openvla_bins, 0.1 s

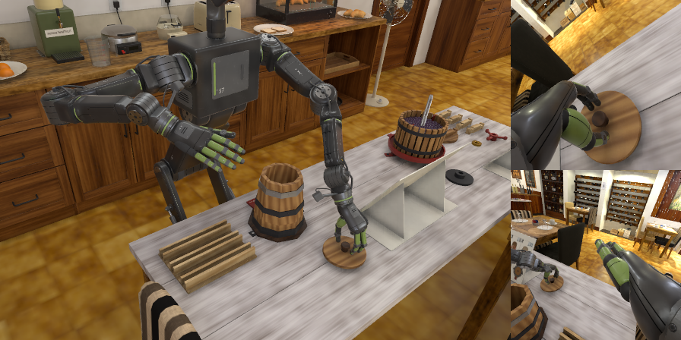R -94 -34 1038, 51 58 64, 71 14 -69, 30, tips 56 104 74, 27 143 96, 4 154 102, -18 145 97, -40 123 85. L 290 237 1277, -10 85 51, -65 -45 62, 47, tips 15 -16 124, 24 -78 125, 6 -77 125, -10 -40 66, -21 -39 60. Base. Camera 1679, 4 -83 -55

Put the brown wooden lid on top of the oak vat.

128 128 128 128 128 128 79 128 128 128 128 128 128 128 128 128 128 128 128 128 128 128 128 130 129 128 128 128 124 128 128 128 128 128 128 128 128 128 128 128 128 128 128 128 128 128 128
